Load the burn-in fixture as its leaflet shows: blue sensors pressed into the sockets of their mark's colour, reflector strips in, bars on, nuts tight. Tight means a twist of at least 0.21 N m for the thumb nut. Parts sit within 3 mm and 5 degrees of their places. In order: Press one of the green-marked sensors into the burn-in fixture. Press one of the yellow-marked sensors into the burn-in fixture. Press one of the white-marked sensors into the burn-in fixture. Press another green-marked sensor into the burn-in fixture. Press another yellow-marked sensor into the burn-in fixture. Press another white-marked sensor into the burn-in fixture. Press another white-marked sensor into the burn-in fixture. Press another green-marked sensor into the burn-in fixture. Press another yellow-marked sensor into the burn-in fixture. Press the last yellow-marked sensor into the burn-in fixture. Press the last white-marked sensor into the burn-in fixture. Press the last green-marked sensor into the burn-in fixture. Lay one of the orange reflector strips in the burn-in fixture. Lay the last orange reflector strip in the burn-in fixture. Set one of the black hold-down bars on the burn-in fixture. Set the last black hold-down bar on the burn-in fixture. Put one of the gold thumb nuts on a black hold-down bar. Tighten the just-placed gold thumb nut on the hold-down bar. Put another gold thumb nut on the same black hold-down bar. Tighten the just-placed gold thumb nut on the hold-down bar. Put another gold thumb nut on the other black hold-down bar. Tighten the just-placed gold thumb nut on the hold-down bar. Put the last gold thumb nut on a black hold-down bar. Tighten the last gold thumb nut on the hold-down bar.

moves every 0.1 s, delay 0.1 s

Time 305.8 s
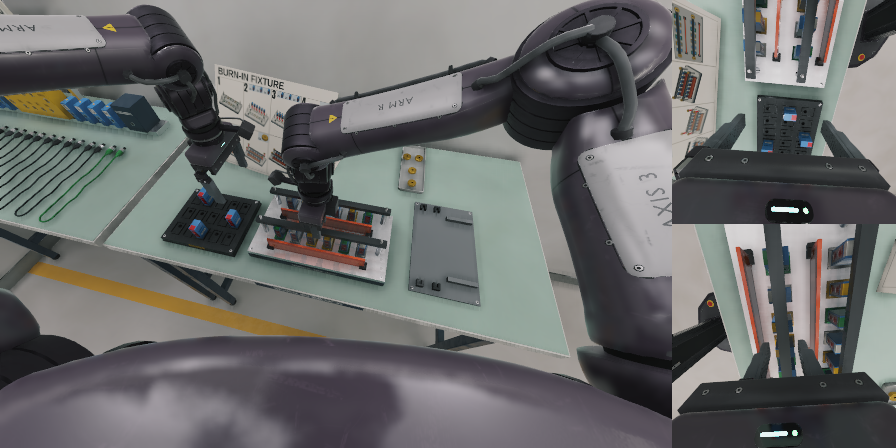C556 R489627331500600500522500597040e553525306 L437606351501600499478499402110e398516291

R501477499e498480500 L501476499e503479503
R501479499e498481500 L501479499e503480503
R501480499e498482500 L501480499e502481503
R501480499e498482500 L501480499e502481503
R501481499e497482501 L501481498e502481503
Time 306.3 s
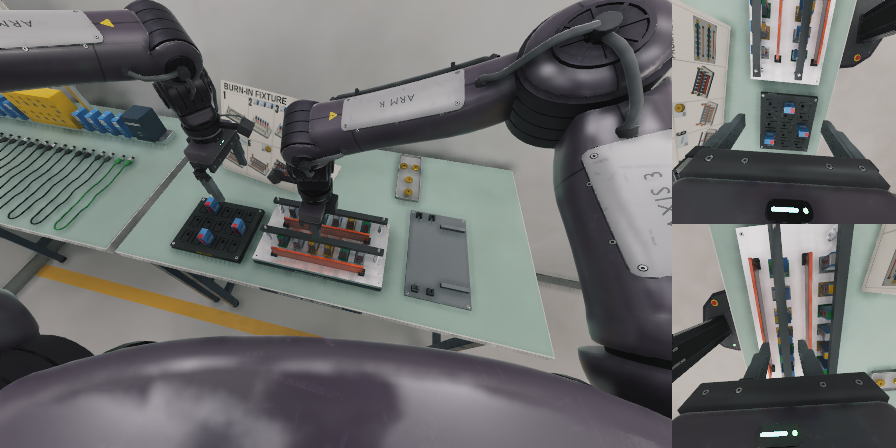C556 R489626332500600500522500597040e553526305 L437605351501600499478499402110e398517291

R501485498e497484501 L501485498e502482504
R501492498 L501492498e502490504
hold
L501499499
hold
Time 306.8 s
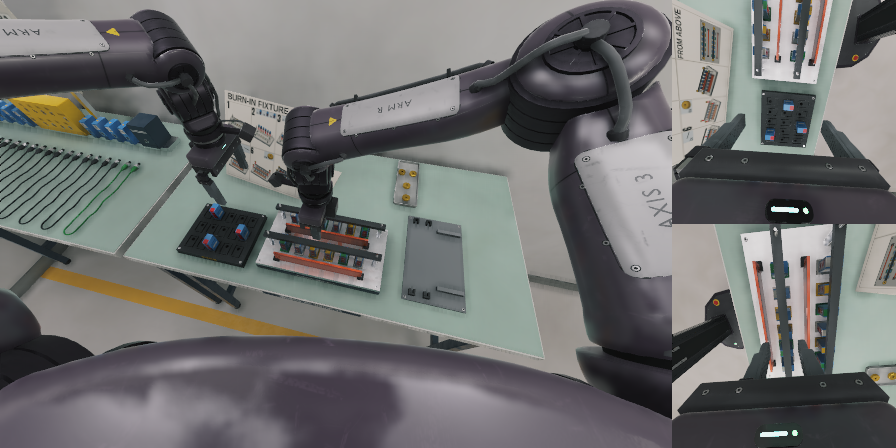C556 R489628331500600500522500597040e552526306 L437608351500600499478499402110e398517291

hold
hold
B500498505
B500494514
B500489526
B501484537
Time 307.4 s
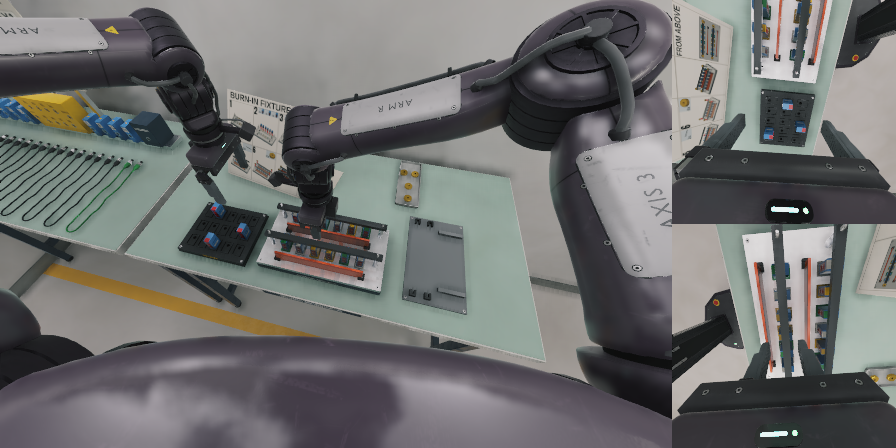C556 R490628331500600500522500597040e553526306 L437607351501600499478499402110e398516291

B501480547
B501477556
B501474563
B502471569
B502469573
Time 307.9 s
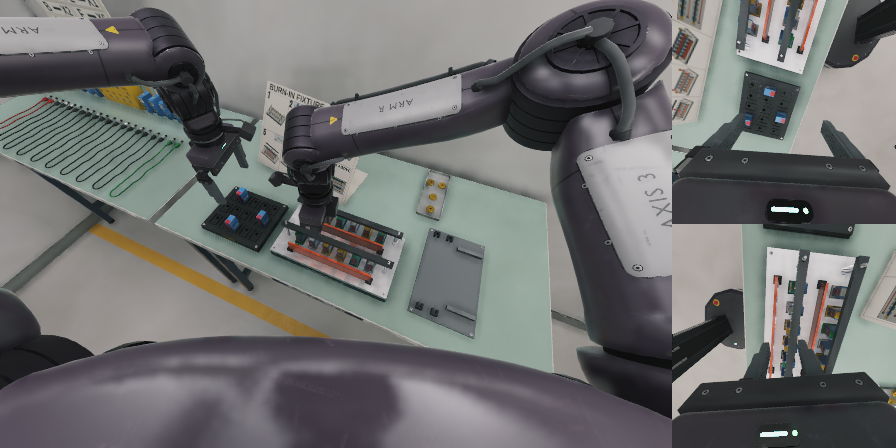C556 R490628331500600500522500597040e553526306 L437607351501600499478499402110e398516291

B502468575
B502468576
B502469574
B502471570
B502473565
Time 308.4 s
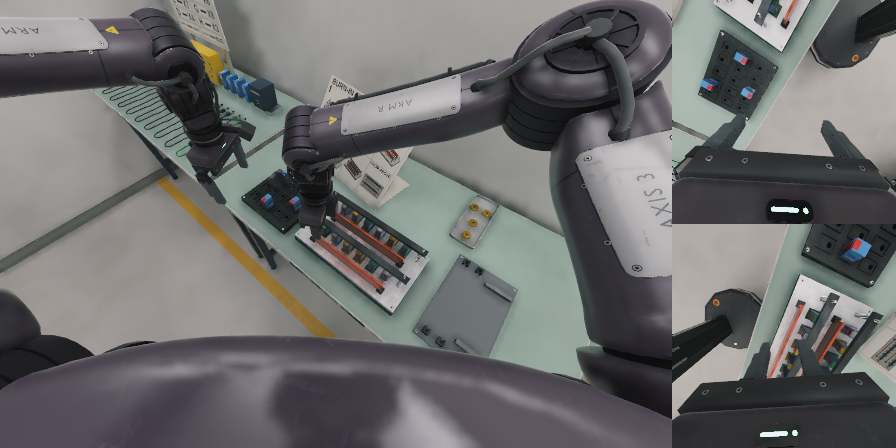C556 R489628332500600500522500597040e552526306 L437607351501600499478499402110e398516291

B502475559
B501479550
B500483541
B500487530
B500492519
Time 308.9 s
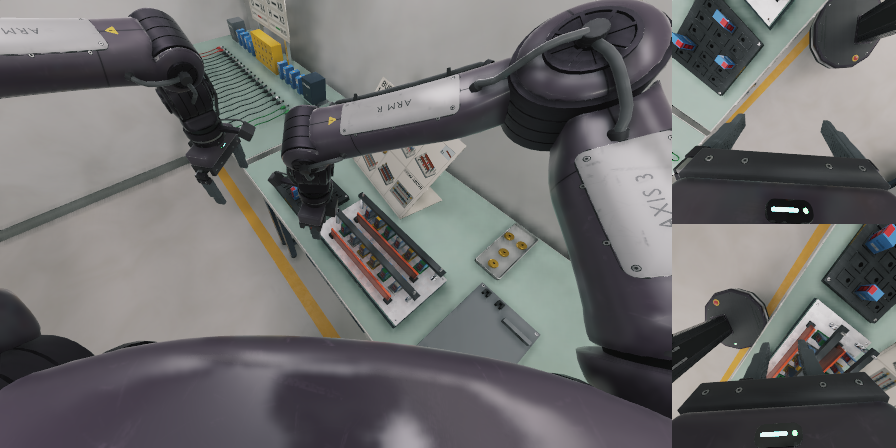C556 R489628331500600500522500597040e552526306 L437607351501600499478499402110e397517291

hold
hold
hold
hold
hold
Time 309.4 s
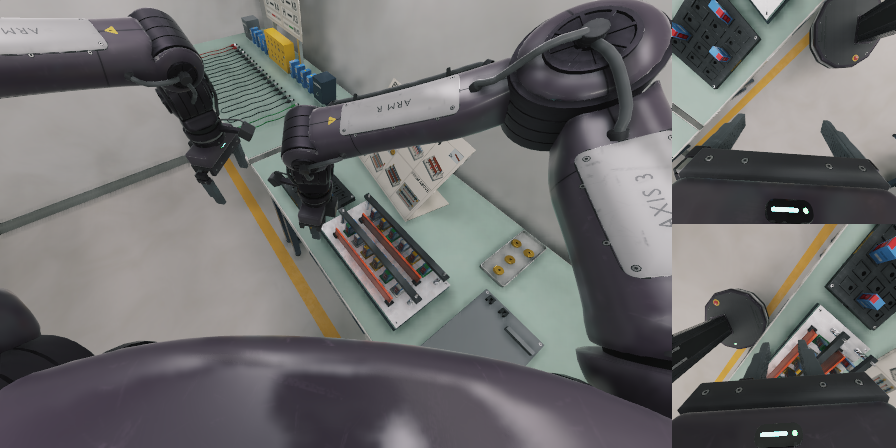C556 R489628331500600500522500597040e552526306 L437607351501600499478499402110e398517291

hold
R505499498
R510500498
R516501498500499500500
R521501497
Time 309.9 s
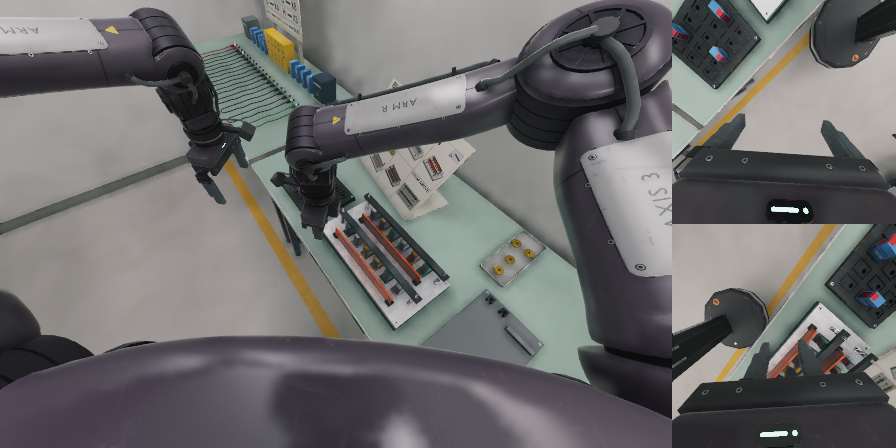C556 R491628331500600500522500597040e554525306 L437607351501600499478499402110e398516291

R528501496500499500500
R534501496500499500500
R540501495500498500500e531495495
R545502494500498500500e534494492
R546502494500498500500e535496490
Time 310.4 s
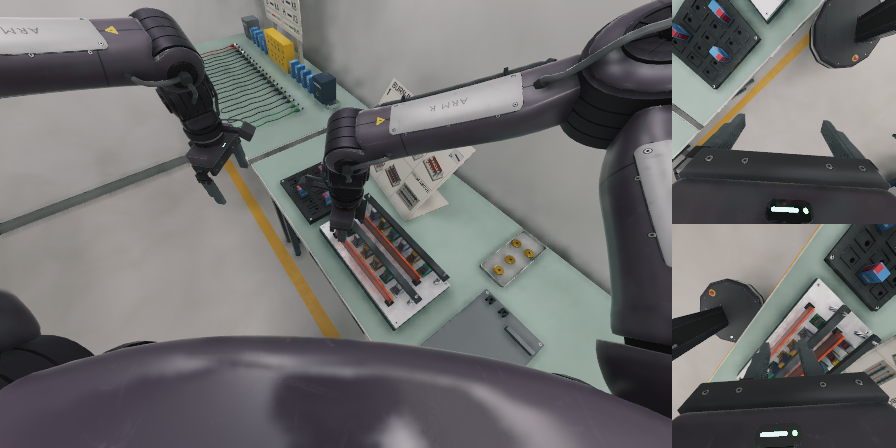C556 R510629330500600500519500598040e573523303 L437607351501600499478499402110e398517291

R546502495500498500500e534497488
R546502496500498500500e533498487
R546503496500498500500e532499486
R546502496500497500500e535505484
R547501495500497500500e537510481
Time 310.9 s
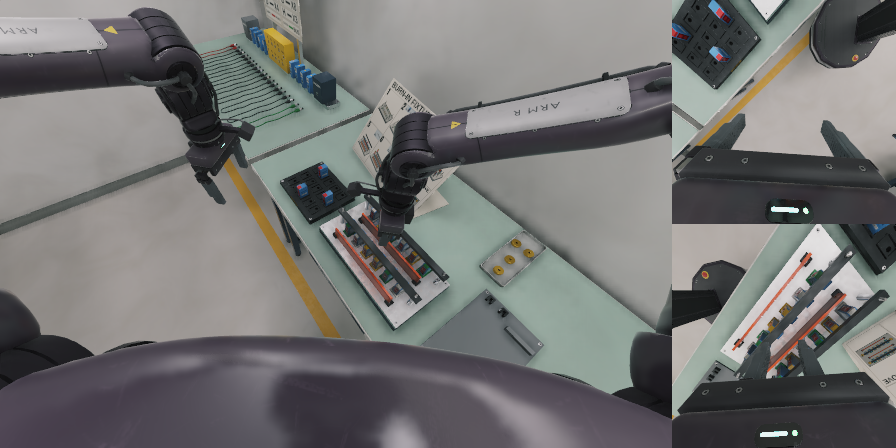C556 R532631328499600500516500599040e589522297 L437607351501600499478499402110e397517291

R547500495500497499500e536513479
R547500495500497499500e535515477
R547500495500497500500e534517475
R547500495500497500500e530513473
R547502495500498500500e523508474
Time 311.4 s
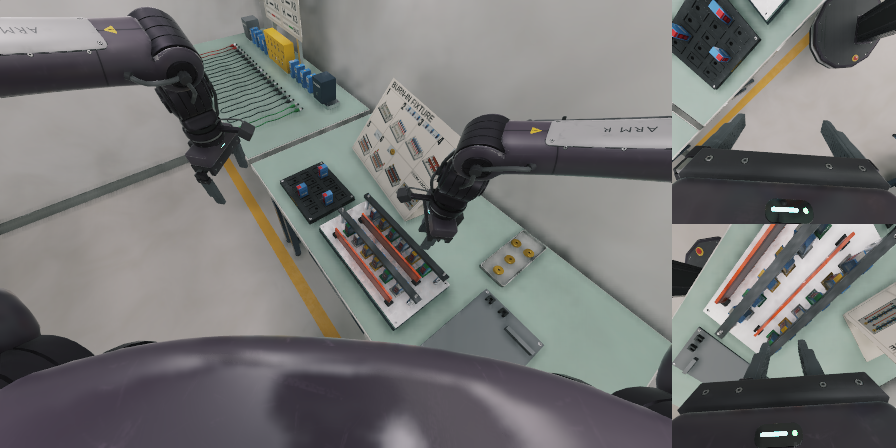C556 R558631326499600500510500600040e610529283 L437607351501600499478499402110e397517291

R546503494500498499500e522511474
R545502494500497499500e520514474
R546503494500497500500e516511475
R546501495500497500500
R546501495500497499500
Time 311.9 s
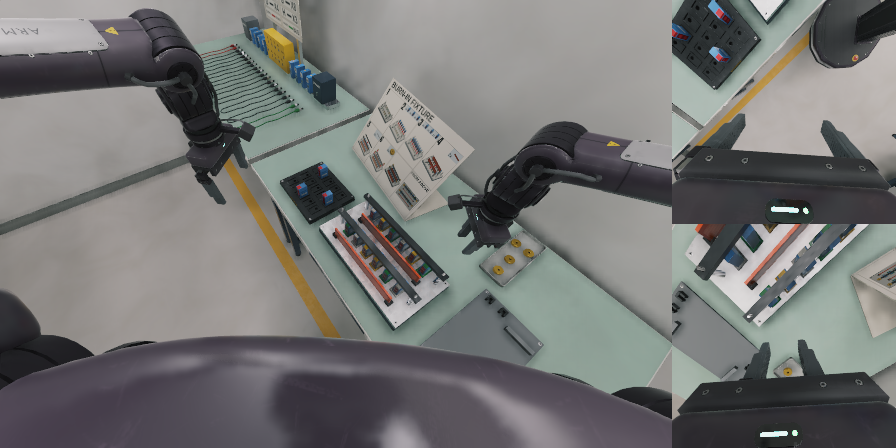C556 R586633324499600500504500600040e624535264 L437607351500600499478499402110e397517291

R546503495500497499500
R545504497500497500500 L499500499
R543509496500498500500
R541515495501498499500
R535523495501498499500e503515495
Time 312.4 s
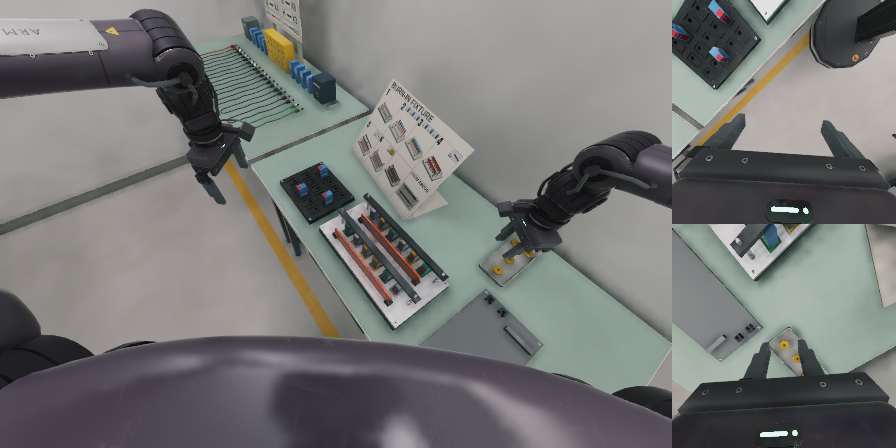C556 R609636322499600499499501600040e628539256 L437607351500600499478499402110e397517291

R529530496500498499500e501517502
R520532496500498500500e499514507
R511531499501498500500
R505528499501498499500
R501523499
